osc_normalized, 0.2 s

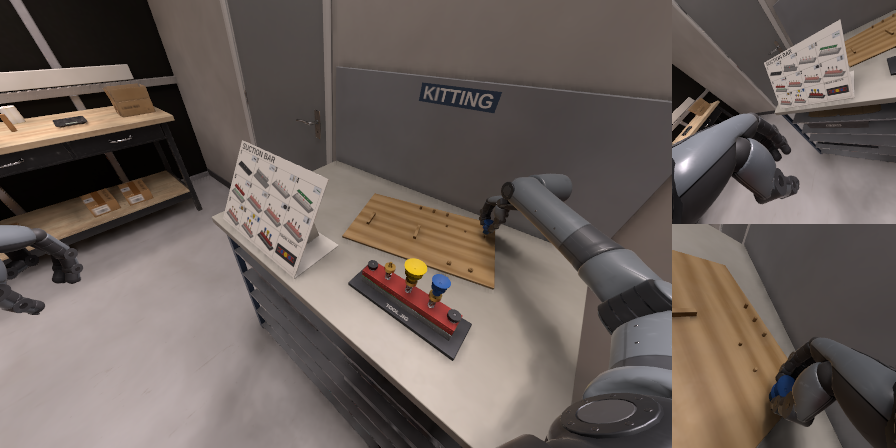R 579 -680 918, 0 0 -100, 95 -30 0, 21, tips 16 27 123, 25 63 125, 6 66 125, -13 42 56. L 451 300 1128, 0 0 -100, -96 29 0, 32, tips 17 -22 124, 26 -71 124, 6 -71 124, -13 -40 67. Base. Head -17 38. Camera 133 -25 1412, 75 -23 -62, -29 -96 0

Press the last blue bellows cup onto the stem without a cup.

[-0.047, 0.199, 0.077, -0.004, -0.001, 0.190, 0.87, 0.000, 0.000, 0.000, 0.000, 0.000, 0.000, 0.000, 0.000, 0.000, 0.000, 0.000, 0.000, 0.000, 0.000, 0.000, 0.000, 0.000, 0.000, 0.33, 0.000, 0.000, 0.000, 0.000, 0.000, 0.000, 0.000, 0.000, 0.000, 0.000, 0.000, 0.000, 0.000, 0.000, 0.000, 0.000, 0.000]
